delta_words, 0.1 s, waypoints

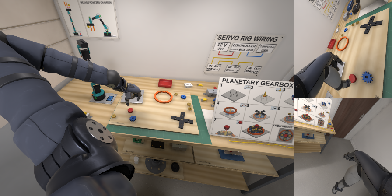R 534 279 -218, 0 100 0, 79 0 62, 96, tips 15 -12 123, 21 106 124, 4 106 125, -13 107 122, -28 104 102. L -77 442 496, -11 99 12, -77 -1 -64, 34, tips 15 -13 124, 15 -81 125, 6 -43 74, -10 -40 66, -21 -39 59. Base. Head 52 40. Camera 547, 0 64 77, 100 0 0

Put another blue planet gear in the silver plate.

R right 1 near 1 L right 2 near 27 tipnear 1 cw 8 tipright 1 close 1t500500500i501500500m500500500r500500500l500500500 B500500500
